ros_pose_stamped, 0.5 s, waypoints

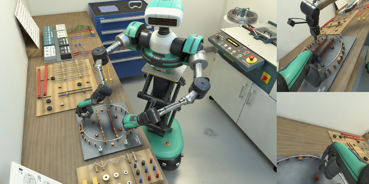R 661 -190 45, 24 -1 -97, 27 -96 7, 0, tips 18 37 106, 19 53 108, 7 45 62, -10 43 56, -22 42 51. L 591 68 45, -17 -19 -97, -27 95 -14, 0, tips 18 -36 107, 19 -52 108, 6 -45 63, -10 -43 56, -22 -42 51. Base. Camera 1314 505 965, -69 -37 -63, -48 88 1
right_pose: {position: {x: 0.6614, y: -0.1900, z: 0.0448}, orientation: {x: 0.983, y: 0.141, z: 0.117, w: 0.020}}
right_gripper: {position: 0.0000}
right_thumb: {thumb_x: 0.0176, thumb_y: 0.0375, thumb_z: 0.1058}
right_index: {index_x: 0.0189, index_y: 0.0531, index_z: 0.1081}
right_middle: {middle_x: 0.0068, middle_y: 0.0447, middle_z: 0.0624}
right_ring: {ring_x: -0.0105, ring_y: 0.0429, ring_z: 0.0557}
right_little: {little_x: -0.0220, little_y: 0.0417, little_z: 0.0511}
left_pose: {position: {x: 0.5905, y: 0.0684, z: 0.0452}, orientation: {x: 0.128, y: -0.983, z: 0.086, w: 0.099}}
left_gripper: {position: 0.0000}
left_thumb: {thumb_x: 0.0180, thumb_y: -0.0364, thumb_z: 0.1069}
left_index: {index_x: 0.0192, index_y: -0.0519, index_z: 0.1084}
left_middle: {middle_x: 0.0064, middle_y: -0.0453, middle_z: 0.0625}
left_ring: {ring_x: -0.0098, ring_y: -0.0428, ring_z: 0.0557}
left_little: {little_x: -0.0221, little_y: -0.0419, little_z: 0.0508}
base: {forward: 0.0000, left: 0.0000, turn_left: 0.000}

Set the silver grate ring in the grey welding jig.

right_pose: {position: {x: 0.6627, y: -0.1906, z: 0.0251}, orientation: {x: 0.983, y: 0.141, z: 0.118, w: 0.020}}
right_thumb: {thumb_x: 0.0176, thumb_y: 0.0410, thumb_z: 0.1038}
right_index: {index_x: 0.0198, index_y: 0.0487, index_z: 0.1054}
right_middle: {middle_x: 0.0068, middle_y: 0.0447, middle_z: 0.0623}
right_ring: {ring_x: -0.0107, ring_y: 0.0432, ring_z: 0.0552}
right_little: {little_x: -0.0215, little_y: 0.0416, little_z: 0.0512}
left_pose: {position: {x: 0.5925, y: 0.0667, z: 0.0270}, orientation: {x: 0.128, y: -0.983, z: 0.086, w: 0.097}}
left_thumb: {thumb_x: 0.0185, thumb_y: -0.0406, thumb_z: 0.1045}
left_index: {index_x: 0.0200, index_y: -0.0476, index_z: 0.1057}
left_middle: {middle_x: 0.0063, middle_y: -0.0454, middle_z: 0.0629}
left_ring: {ring_x: -0.0099, ring_y: -0.0426, ring_z: 0.0559}
left_little: {little_x: -0.0218, little_y: -0.0419, little_z: 0.0508}
base: {forward: 0.0001, left: 0.0000, turn_left: 0.000}
